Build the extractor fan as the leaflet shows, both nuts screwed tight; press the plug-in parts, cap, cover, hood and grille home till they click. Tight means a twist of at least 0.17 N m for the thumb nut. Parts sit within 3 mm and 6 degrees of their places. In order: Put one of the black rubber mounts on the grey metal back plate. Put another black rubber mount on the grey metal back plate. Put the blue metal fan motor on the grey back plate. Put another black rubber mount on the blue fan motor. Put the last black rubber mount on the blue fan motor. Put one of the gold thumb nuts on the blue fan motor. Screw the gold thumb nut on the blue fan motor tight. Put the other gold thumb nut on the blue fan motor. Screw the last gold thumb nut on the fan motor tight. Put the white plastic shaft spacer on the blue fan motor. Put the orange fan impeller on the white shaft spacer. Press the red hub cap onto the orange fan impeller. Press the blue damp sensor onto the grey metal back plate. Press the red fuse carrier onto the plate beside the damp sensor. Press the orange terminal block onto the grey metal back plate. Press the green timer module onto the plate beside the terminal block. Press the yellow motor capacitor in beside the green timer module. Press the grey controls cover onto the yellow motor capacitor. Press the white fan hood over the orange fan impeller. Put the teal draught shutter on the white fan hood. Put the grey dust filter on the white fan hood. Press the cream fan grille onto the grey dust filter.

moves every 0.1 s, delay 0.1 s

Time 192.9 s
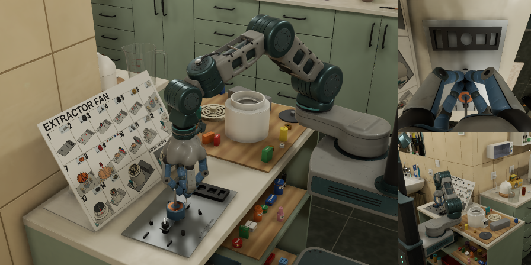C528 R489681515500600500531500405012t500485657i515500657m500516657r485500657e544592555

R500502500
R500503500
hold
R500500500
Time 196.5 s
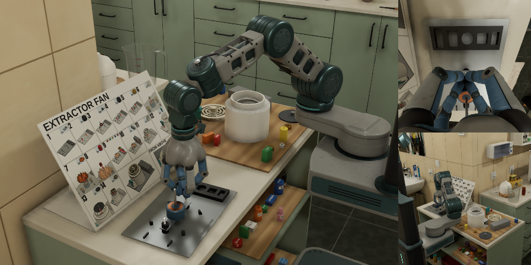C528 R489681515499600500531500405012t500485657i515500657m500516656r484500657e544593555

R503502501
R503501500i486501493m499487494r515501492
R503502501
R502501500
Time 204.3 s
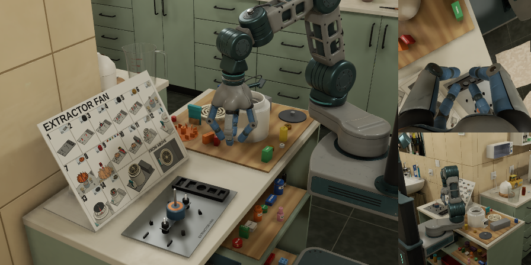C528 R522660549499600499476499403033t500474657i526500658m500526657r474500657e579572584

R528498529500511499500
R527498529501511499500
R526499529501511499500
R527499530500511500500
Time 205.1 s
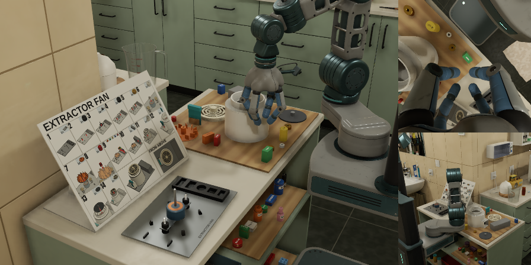C528 R546658575499600499445499416033t500474657i526500658m500526657r474500657e608569599

R520508522500506499500
R512516515
R507520512
R507520512501500500500
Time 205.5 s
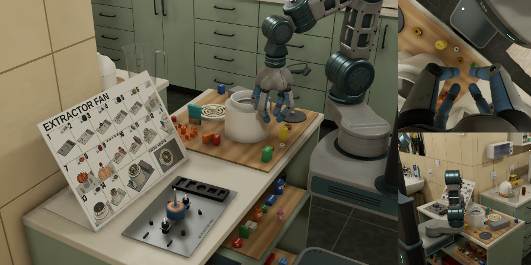C528 R553663583500600499439499420033t500474657i526500658m500526657r474500657e618569601

R505517508
R501513502
R499512500
R500512500
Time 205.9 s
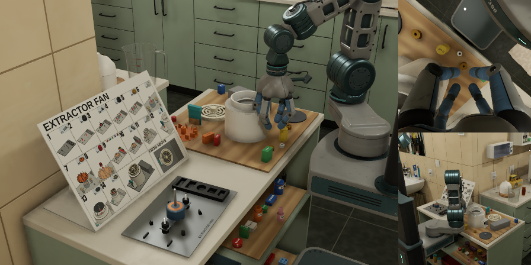C528 R555670586500600500439500420033t500474657i526500658m500526657r474500657e616569600

R500512501
R500511500
R500507500
hold
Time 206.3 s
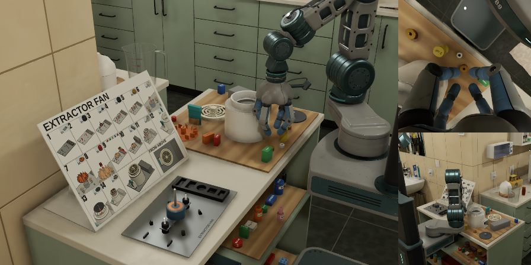C528 R555675586500600500439500420033t500474657i526500658m500526657r474500657e613569599

hold
R500500500
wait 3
R499509501
R499519501e488502493
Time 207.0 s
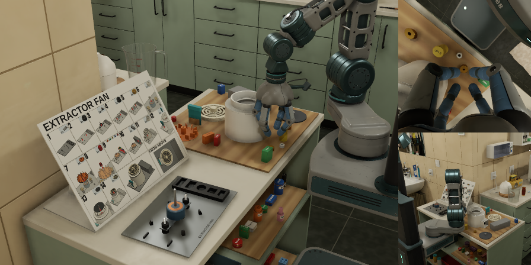C528 R555676586500600500439500420033t500474657i526500658m500526657r474500657e613569599

R498523501500501500500
R500522501
R498517501
R500511500
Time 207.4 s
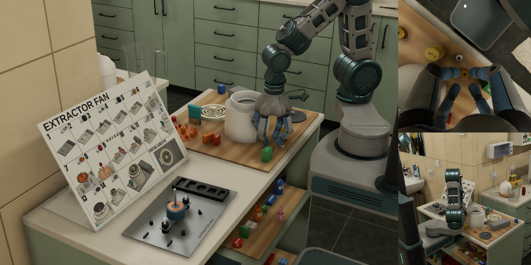C528 R554685587500600500439500421033t500474657i526500658m500526657r474500657e606570597

R501507500
R500507500
R499505500
hold
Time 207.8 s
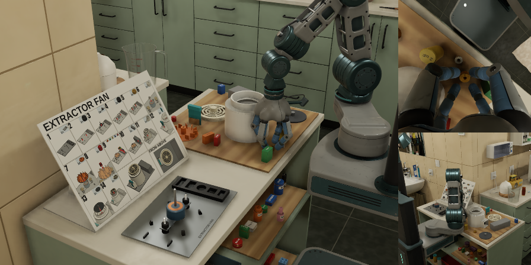C528 R554688587500600500439500421033t500474657i526500658m500526657r474500657e603571596

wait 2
R501501500
hold
R501502500
R501502500500499499500
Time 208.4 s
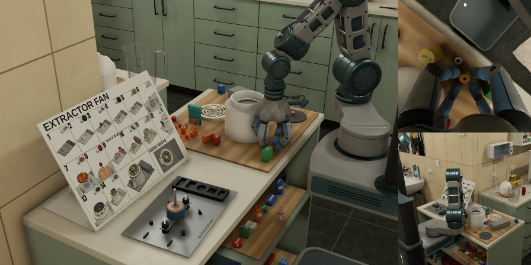C528 R554689587500600500439500421033t500474657i526500658m500526657r474500657e602571596

R501502500
R500502500500500500500
R500502500
R500502500
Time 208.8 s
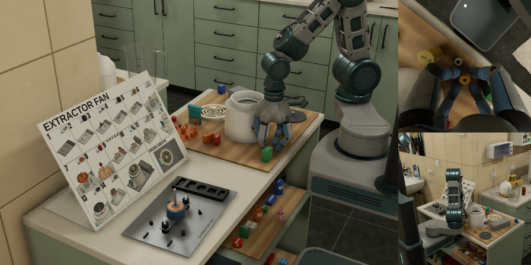C528 R555690587500600500439500421033t500474657i526500658m500526657r474500657e601571596

hold
R500501500
R500502500
R500502500e502503498
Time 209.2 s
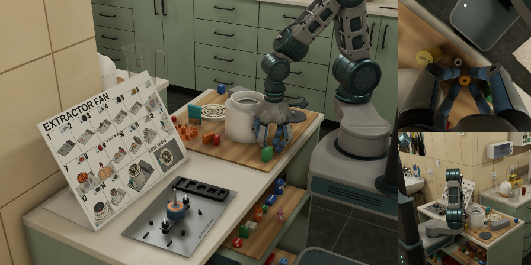C528 R555690587500600500439500421033t500474657i526500658m500526657r474500657e601571596

R500500500e500500500
hold
hold
hold
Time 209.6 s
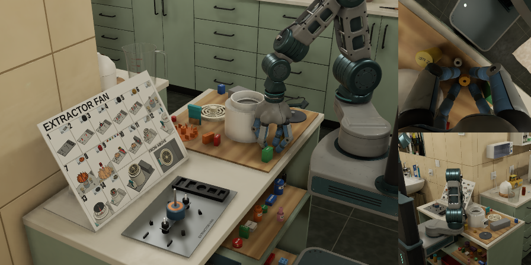C528 R554691587500600500439500421033t500474657i526500658m500526657r474500657e601571596

hold
hold
Rt500503500i496500500m500497500r503500500
Rt500504500i495500500m500496500r505500500
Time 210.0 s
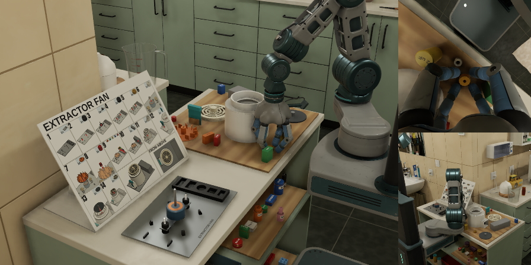C528 R555691587500600500439500421033t500474657i526500658m500526657r474500657e601571596

Rt500504500i495500500m500496500
Rt500504500i495500500m500496500r505500500
Rt500504500i495500500m500496500r505500500
Rt500504500i495500500m500496500r505500500
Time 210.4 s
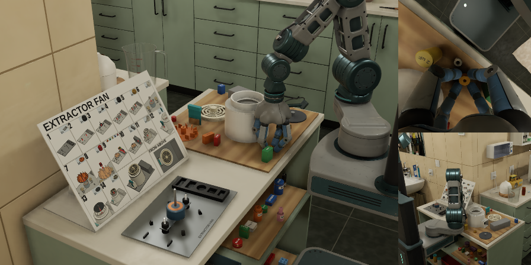C528 R555691587500600500439500421023t500479657i521500658m500521657r479500658e601571596

Rt500501500i497500499m500498499r502500499
Rt500505497i490500495m500491496r509500495
Rt500509495i484500491m500485492r516500491
Rt500511494i481500490m500482491r519500490
hold
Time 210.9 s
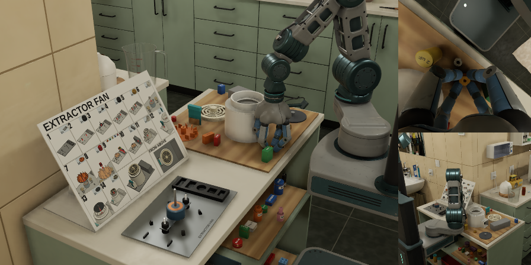C528 R555691587500600500439500421020t500481657i519500657m500520657r480500657e601571596

Rm500483491
hold
hold
R500494500
R500488500
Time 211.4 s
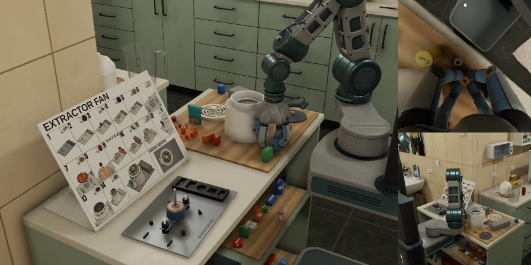C528 R555691587500600500439500421019t500482656i518500657m500519657r481500657e601571596

R500486500
R500486500
R500480499
R501474498
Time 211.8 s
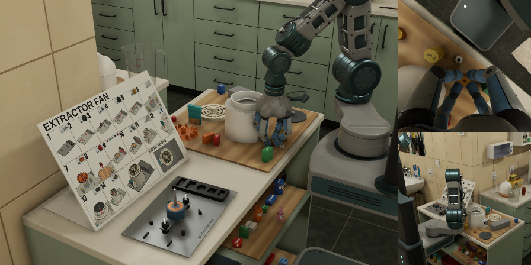C528 R555684587500600500439500421019t500482656i518500657m500519657r481500657e605570597

R502471498
R501471497
R496473492
R492475486
